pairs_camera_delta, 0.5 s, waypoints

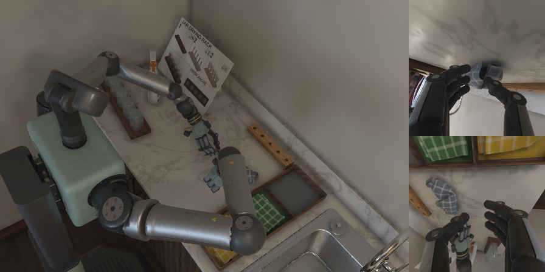R 56 165 1499, -10 31 94, -81 53 -26, 28, tips 0 -24 145, 23 22 147, 0 22 146, -23 22 147. L 46 57 1735, 54 80 25, 47 -54 70, 24, tips 0 22 145, 23 -20 147, 0 -20 146, -23 -20 147. Base. Camera 2320, 8 -64 -76

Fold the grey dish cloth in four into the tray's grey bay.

R: position x=+1 y=+0 z=+0 grip=+1 thumb thumb_x=+0 thumb_y=-1 thumb_z=+0 index index_x=+0 index_y=+0 index_z=+0 middle middle_x=+0 middle_y=+0 middle_z=+0 ring ring_x=+0 ring_y=+0 ring_z=+0 | L: position x=+19 y=+38 z=+2 grip=-1 thumb thumb_x=+0 thumb_y=+0 thumb_z=+0 index index_x=+0 index_y=+0 index_z=+0 middle middle_x=+0 middle_y=+0 middle_z=+0 ring ring_x=+0 ring_y=+0 ring_z=+0 | base forward=+0 left=+0 turn_left=+0.0
